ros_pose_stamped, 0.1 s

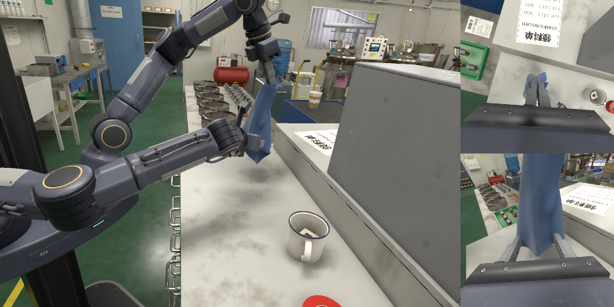R 430 437 147, -19 91 -38, 98 20 0, 68. L 446 501 325, 23 33 -92, 82 -57 0, 3. Camera 790 -213 456, -50 75 -43, 82 57 6
right_pose: {position: {x: 0.4298, y: 0.4371, z: 0.1467}, orientation: {x: -0.523, y: -0.644, z: -0.354, w: 0.432}}
right_gripper: {position: 0.0681}
left_pose: {position: {x: 0.4457, y: 0.5010, z: 0.3245}, orientation: {x: -0.868, y: -0.453, z: -0.183, w: 0.094}}
left_gripper: {position: 0.0030}

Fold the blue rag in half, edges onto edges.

right_pose: {position: {x: 0.4303, y: 0.4366, z: 0.1466}, orientation: {x: -0.523, y: -0.644, z: -0.355, w: 0.432}}
right_gripper: {position: 0.0281}
left_pose: {position: {x: 0.4457, y: 0.5012, z: 0.3245}, orientation: {x: -0.868, y: -0.453, z: -0.183, w: 0.094}}
left_gripper: {position: 0.0057}
